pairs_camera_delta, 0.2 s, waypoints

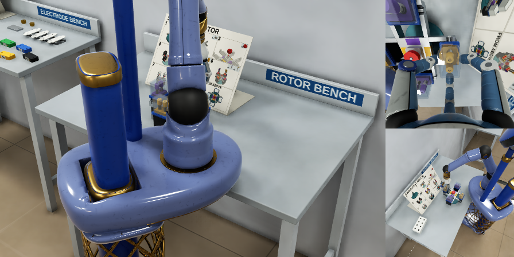R 11 -170 1756, 0 85 53, 93 -20 32, 43, tips 0 -30 146, 26 14 146, -25 14 145. Base. Camera 943, -1 -85 -53

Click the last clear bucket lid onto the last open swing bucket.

position x=-1 y=+1 z=+2 grip=-15 thumb thumb_x=+0 thumb_y=+15 thumb_z=-5 index index_x=-19 index_y=-12 index_z=-8 middle middle_x=+16 middle_y=-10 middle_z=-6 | base forward=+0 left=+0 turn_left=+0.0
